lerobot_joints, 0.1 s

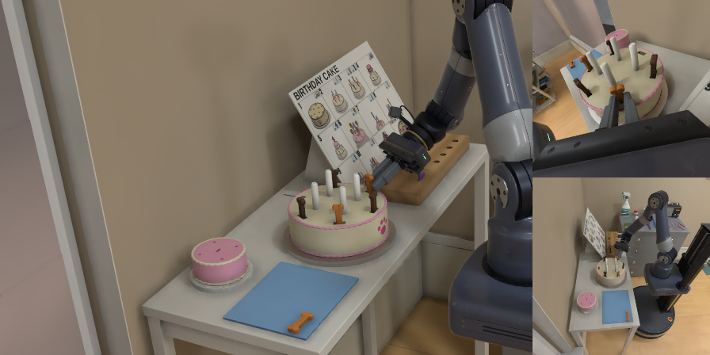R joints 44 33 112 62 74 -144, 406 -70 940, 44 75 -49, 86 -51 0, 13. Torso joints 465. Base. Camera -323 1450 1740, 50 -76 -41, -85 -51 -11
{"j1.pos": 44.0, "j2.pos": 33.0, "j3.pos": 111.7, "j4.pos": 62.2, "j5.pos": 73.7, "j6.pos": -144.4, "grip.pos": 11, "t1.pos": 464.5, "forward.pos": 0.0, "left.pos": 0.0, "turn_left.pos": 0.0}

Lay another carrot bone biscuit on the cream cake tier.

{"j1.pos": 43.9, "j2.pos": 33.2, "j3.pos": 111.6, "j4.pos": 62.2, "j5.pos": 73.7, "j6.pos": -144.4, "grip.pos": 19, "t1.pos": 464.5, "forward.pos": 0.0, "left.pos": -0.1, "turn_left.pos": 0.0}
